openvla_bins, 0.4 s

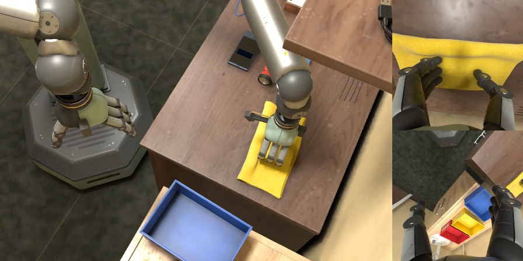R -206 3 910, 0 42 91, 96 -27 13, 126, tips 0 -75 145, 23 74 147, 0 74 147, -23 74 147. L 208 37 1195, -2 43 90, 37 -84 40, 62, tips 0 41 145, 23 -39 147, 0 -39 147, -23 -39 147. Camera 1927, 0 -42 -91

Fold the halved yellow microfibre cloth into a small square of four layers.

128 127 128 128 128 128 255 128 128 128 128 128 128 128 128 128 128 128 128 128 130 133 128 128 128 124 128 128 128 128 128 128 128 128 128 128 128 128
